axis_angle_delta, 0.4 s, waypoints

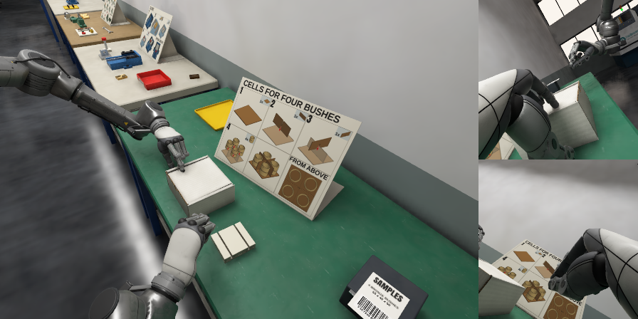R 461 -212 117, 85 28 -45, 43 14 89, 0, tips 18 48 134, 19 59 136, 7 49 67, -11 47 60. L 574 50 56, -19 -58 -79, 5 80 -60, 44, tips 12 -9 134, 16 -91 135, 7 -47 81, -11 -43 71. Base. Camera 225 -533 624, 58 52 -63, 67 -74 0

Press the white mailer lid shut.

right position: 1.0 -10.0 -0.9; rotation: -0.04 0.12 -0.99 7.4; thumb: 0.1 1.2 -0.5; index: 0.2 -1.5 -0.6; middle: 0.0 -0.1 0.0; ring: 0.0 0.0 0.0
left position: 1.5 0.9 4.6; rotation: 0.12 -0.93 0.34 1.5; gripper: 4.3; thumb: 0.0 0.0 0.0; index: 0.0 -0.1 0.0; middle: 0.0 0.0 0.0; ring: 0.0 0.0 0.0
base: 0.0 0.0 0.0
